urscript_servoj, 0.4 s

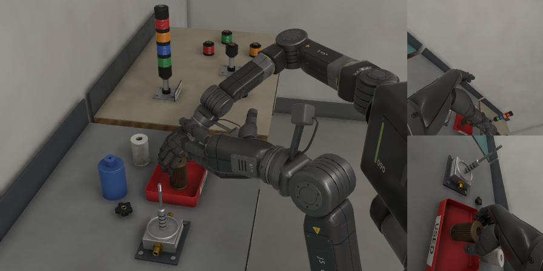R joints 88 74 -100 107 64 -39 0, 501 -366 922, 21 -28 -94, 78 62 0, 65, tips 15 7 124, 21 86 126, 4 86 126, -12 83 122, -27 86 110. L joints 64 24 -11 114 69 -75 96, 469 64 1342, 1 -100 -6, -100 -1 8, 96, tips 15 12 123, 21 -106 124, 4 -106 125, -13 -107 122, -28 -104 102. Torso joints 311. Camera 600 728 1775, -13 -81 -57, -99 16 -1
servoj([1.5345, 1.2881, -1.7500, 1.8589, 1.1172, -0.6875, -0.0026]) # right
rq_move(83) # right
set_thumb([0.015, 0.007, 0.124]) # right
set_index([0.021, 0.086, 0.126]) # right
set_middle([0.004, 0.086, 0.126]) # right
set_ring([-0.012, 0.083, 0.122]) # right
set_little([-0.027, 0.086, 0.110]) # right
servoj([1.1111, 0.4103, -0.1937, 1.9849, 1.1972, -1.3073, 1.6753]) # left
rq_move(0) # left
set_thumb([0.015, 0.012, 0.123]) # left
set_index([0.021, -0.106, 0.124]) # left
set_middle([0.004, -0.106, 0.125]) # left
set_ring([-0.013, -0.107, 0.122]) # left
set_little([-0.028, -0.104, 0.102]) # left
set_torso([0.311])

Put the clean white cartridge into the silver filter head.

servoj([1.5492, 1.2926, -1.7404, 1.8658, 1.1361, -0.7078, -0.0147]) # right
rq_move(74) # right
set_thumb([0.015, 0.005, 0.124]) # right
set_index([0.021, 0.088, 0.126]) # right
set_middle([0.004, 0.088, 0.126]) # right
set_ring([-0.012, 0.088, 0.122]) # right
set_little([-0.027, 0.090, 0.109]) # right
